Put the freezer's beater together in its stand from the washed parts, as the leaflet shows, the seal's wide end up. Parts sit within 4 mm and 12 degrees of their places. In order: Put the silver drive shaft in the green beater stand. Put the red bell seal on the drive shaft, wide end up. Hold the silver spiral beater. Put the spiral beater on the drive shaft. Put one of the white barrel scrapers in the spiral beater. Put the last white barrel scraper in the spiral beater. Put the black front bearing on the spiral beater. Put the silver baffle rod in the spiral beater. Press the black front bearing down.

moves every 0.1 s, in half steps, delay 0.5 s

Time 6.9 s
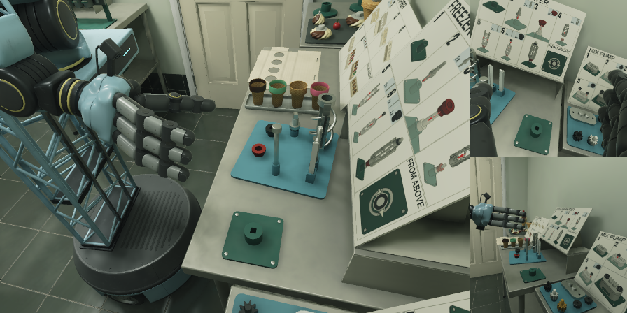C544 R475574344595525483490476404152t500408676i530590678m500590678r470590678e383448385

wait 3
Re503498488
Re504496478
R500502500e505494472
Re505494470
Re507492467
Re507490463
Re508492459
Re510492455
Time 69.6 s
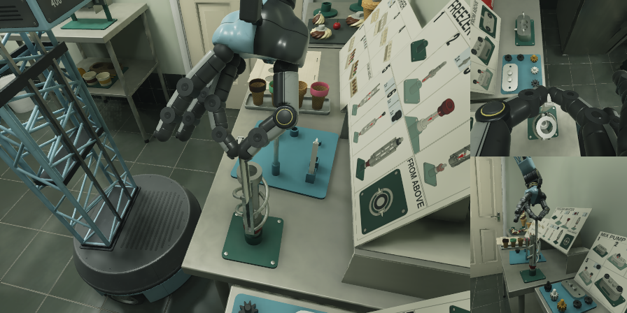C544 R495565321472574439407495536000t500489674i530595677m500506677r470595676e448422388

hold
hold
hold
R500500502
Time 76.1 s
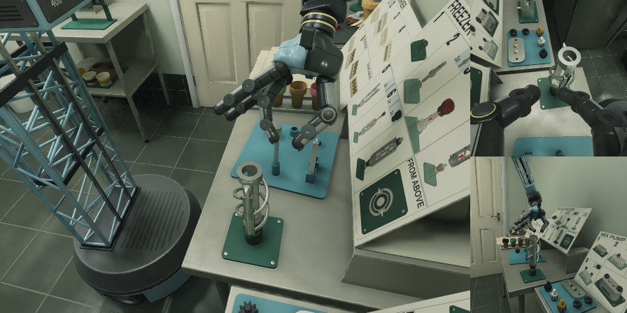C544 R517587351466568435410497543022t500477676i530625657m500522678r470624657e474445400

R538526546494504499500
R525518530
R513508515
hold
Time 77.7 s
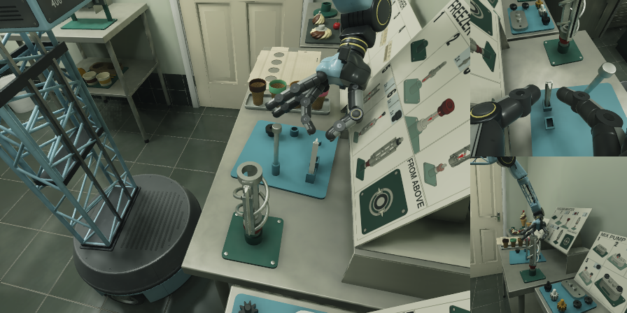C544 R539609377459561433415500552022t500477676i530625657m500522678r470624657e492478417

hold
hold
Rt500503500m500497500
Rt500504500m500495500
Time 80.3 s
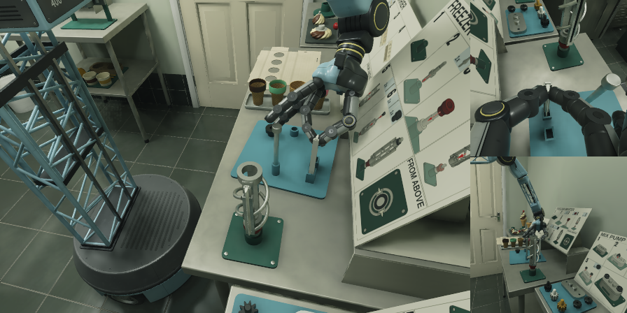C544 R536608373458561433415500553000t500488675i530607670m500508677r470607670e491476414

Ri500497501r500499501
R498498500
R492484495500498500500i500496501
R483468490500496500500
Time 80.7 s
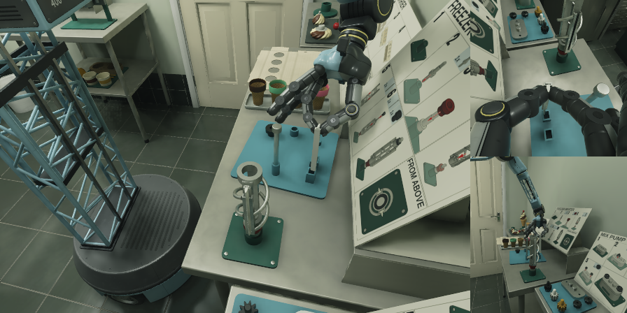C544 R536601373458561433415500553000t500488675i530599675m500508677r470596675e490471414

R465446483500492502500
R450432477500488502500
R432418470500486502500
R421414463500484502500
R413414458500482502500
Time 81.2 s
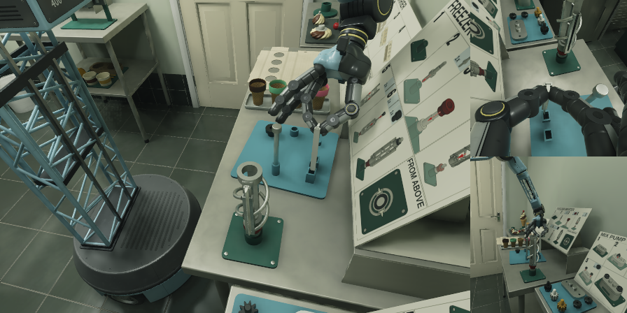C544 R536599372459561432415500552000t500488675i530595676m500508677r470595676e488468413

R413420460502482504500
R419428462502484504500
R433440468500486504500
R452458476500490502500
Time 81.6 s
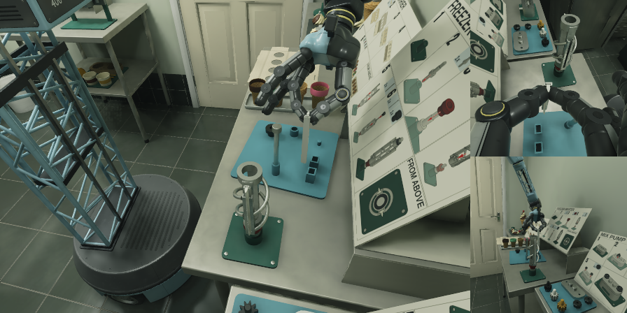C544 R527588368464561429411500546000t500488675i530594676m500508677r470595676e482453412

R469472485500494502500
R485486493
hold
hold
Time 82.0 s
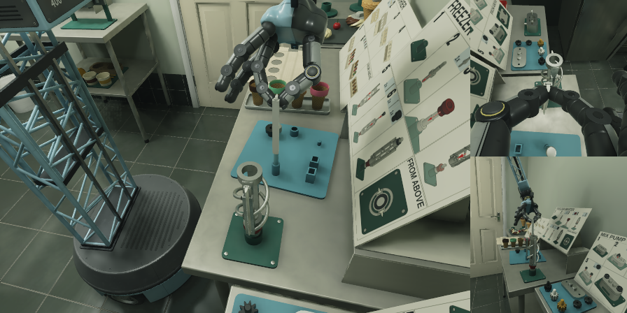C544 R510572360472561425406498533000t500488675i530594676m500508677r470595676e468432410

hold
R497500486
R495502471
R490504455498502502500
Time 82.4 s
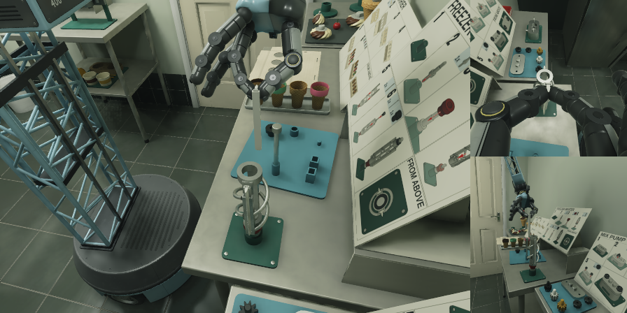C544 R503565356476560424404497528000t500488675i530594676m500508677r470595676e461424410

R490504451
R492504457
R493502467500500500500
R495502484
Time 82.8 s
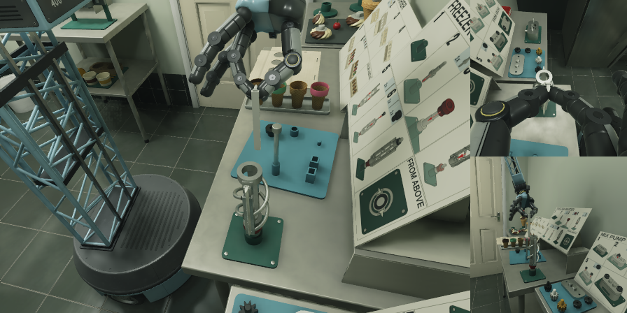C544 R502565355476560424404497528000t500488675i530594676m500508677r470595676e461424410

R499500494
hold
hold
hold
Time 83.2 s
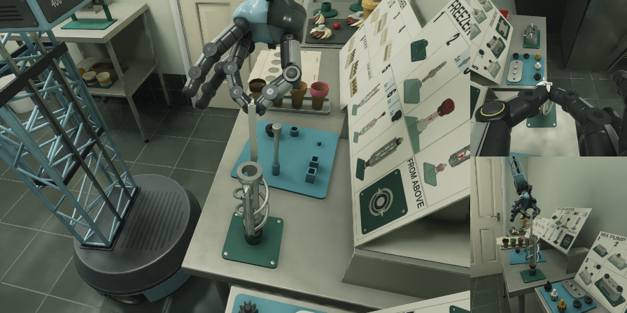C544 R500566346474559424404496529000t500488675i530594676m500508677r470595676e460425405

hold
R498502498
R498502496
R498504496
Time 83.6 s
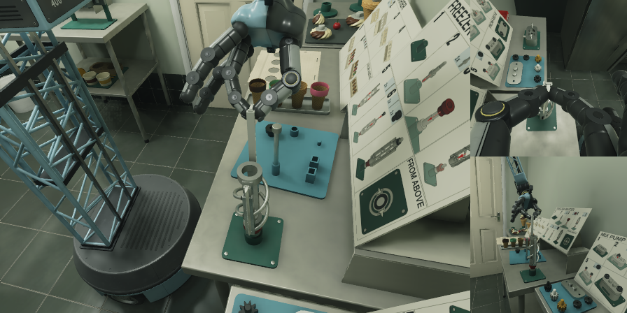C544 R500566344474559424404496529000t500488675i530594676m500508677r470595676e460425405

R498504498
R498506500
R500506500
R500506500
R500500500
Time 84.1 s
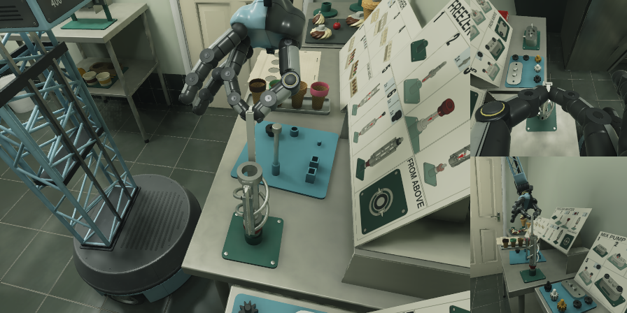C544 R500566343474559424404496529000t500488675i530594676m500508677r470595676e460425405

hold
hold
hold
hold
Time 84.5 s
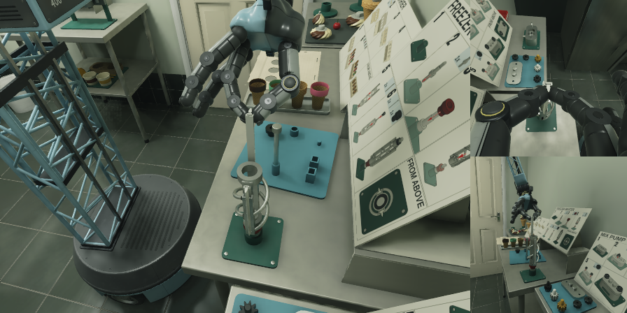C544 R500567343474559424404496529000t500488675i530594676m500508677r470595676e461426404

hold
R500494502
R498492502
R498492502
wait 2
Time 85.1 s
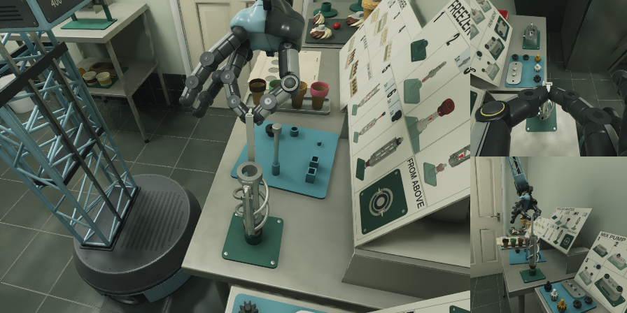C544 R500568343474559424404496529000t500488675i530594676m500508677r470595676e461426404

hold
R500500500
R500502500
R500504500
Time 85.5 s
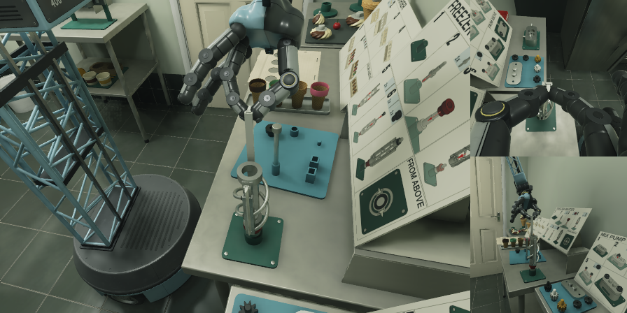C544 R499566344474559424404496529000t500488675i530594676m500508677r470595676e460425405

R500506500
R500506500
R500506500
R500508500
R500500500
hold
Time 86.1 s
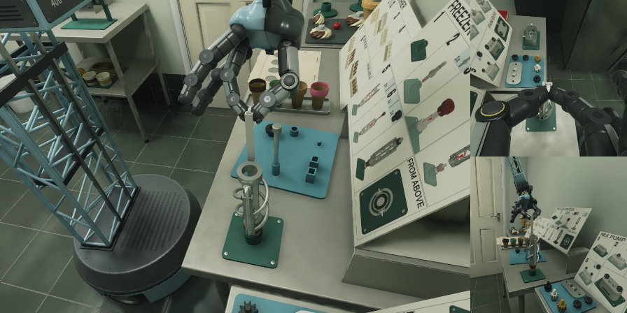C544 R499567344474559424404496529000t500488675i530594676m500508677r470595676e460425405

hold
hold
hold
hold
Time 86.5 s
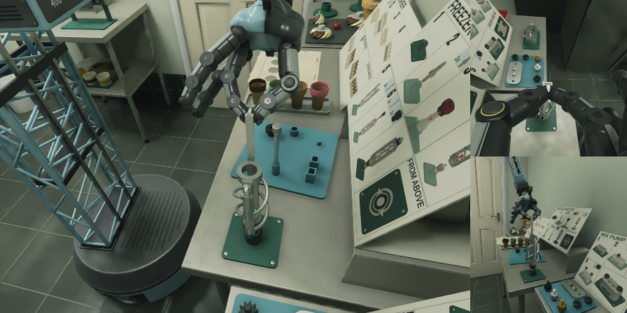C544 R500567344474559424404496529000t500488675i530594676m500508677r470595676e461426405

hold
hold
R502496498
R504492498
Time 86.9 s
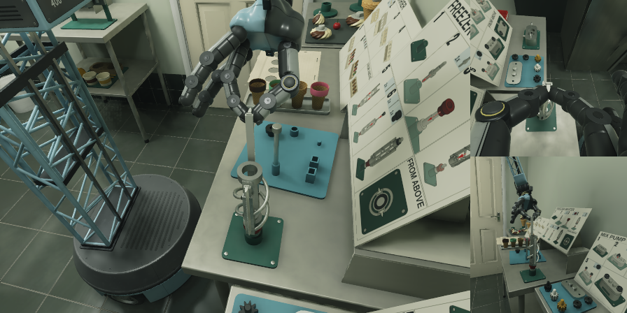C544 R500567344474559424404496529000t500488675i530594676m500508677r470595676e461426405

hold
R500496500
hold
hold
hold
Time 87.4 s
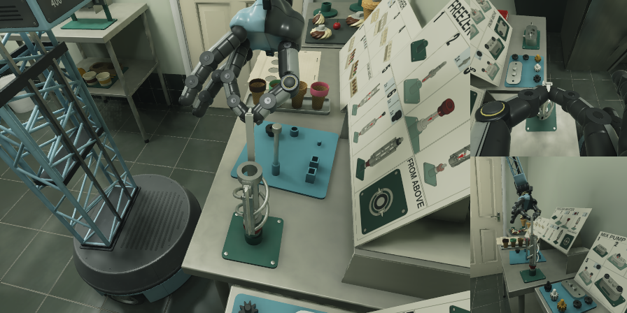C544 R500567344474559424404496529000t500488675i530594676m500508677r470595676e461426405

R500502500
hold
R500504500
R500504500
R500506500
R500506500
